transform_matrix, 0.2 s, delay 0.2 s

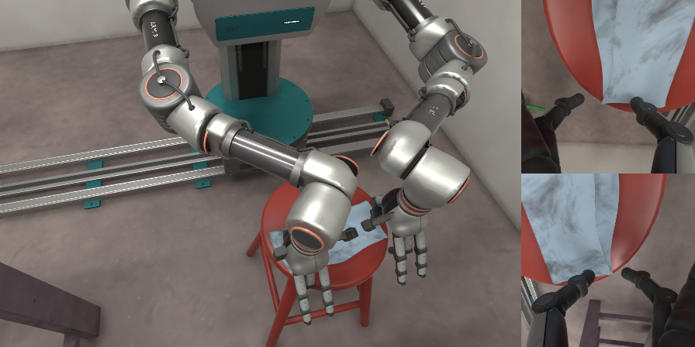R 709 -67 480, -9 -1 -100, 99 12 -9, 33, tips 0 -26 145, 23 103 129, 0 25 147, -23 103 129. L 680 138 478, -9 -1 -100, -99 -11 9, 59, tips 0 38 145, 23 -102 129, 0 -39 147, -23 -102 129. Base. Camera 936 -194 1135, -58 13 -81, 22 98 0
right matrix: -0.117 0.989 -0.086 0.709 0.993 0.116 -0.015 -0.067 -0.005 -0.087 -0.996 0.480; gripper: 0.033; thumb: 0.000 -0.026 0.145; index: 0.023 0.103 0.129; middle: 0.000 0.025 0.147; ring: -0.023 0.103 0.129
left matrix: 0.108 -0.990 -0.088 0.680 -0.994 -0.108 -0.013 0.138 0.003 0.089 -0.996 0.478; gripper: 0.059; thumb: 0.000 0.038 0.145; index: 0.023 -0.102 0.129; middle: 0.000 -0.039 0.147; ring: -0.023 -0.102 0.129
base: 0.000 0.000 0.000

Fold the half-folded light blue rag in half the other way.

right matrix: -0.117 0.991 -0.058 0.714 0.993 0.116 -0.013 -0.078 -0.006 -0.059 -0.998 0.517; gripper: 0.035; thumb: 0.000 -0.027 0.145; index: 0.023 0.102 0.130; ring: -0.023 0.102 0.130
left matrix: 0.178 -0.979 -0.097 0.681 -0.984 -0.176 -0.035 0.140 0.017 0.102 -0.995 0.501; gripper: 0.063; thumb: 0.000 0.041 0.145; index: 0.023 -0.103 0.129; middle: 0.000 -0.040 0.146; ring: -0.023 -0.103 0.129
